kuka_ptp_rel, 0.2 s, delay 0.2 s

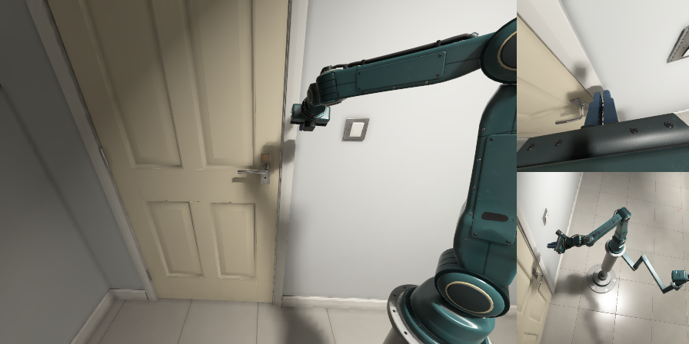R joints -1 7 102 39 21 19, 493 -154 1220, 58 -57 -59, -73 -68 -6, 4. Camera 87 438 1397, 66 -60 -45, -68 -74 0

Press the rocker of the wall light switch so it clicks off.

PTP_REL {A1 7.00, A2 -3.33, A3 4.15, A4 -4.90, A5 -1.86, A6 -1.32}
GRIP(7.1)
